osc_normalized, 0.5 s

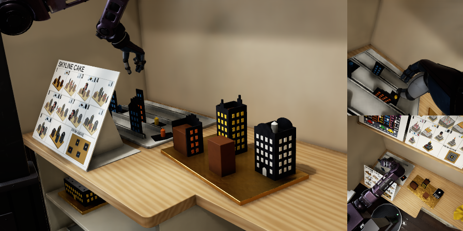R 305 -559 213, 9 1 -100, 22 -98 0, 22, tips 12 22 104, 20 57 105, 5 56 105, -8 34 55, -18 33 50. Base. Camera -1025 -70 486, 86 -41 -31, -45 -89 -8

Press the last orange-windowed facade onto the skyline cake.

[-0.001, -0.003, -0.473, 0.001, -0.001, 0.014, 0.44, 0.000, 0.000, 0.000, 0.000, 0.000, 0.000, 0.000, 0.000, 0.000, 0.000, 0.000, 0.000, 0.000, 0.000, 0.000, 0.000, 0.000, 0.000]
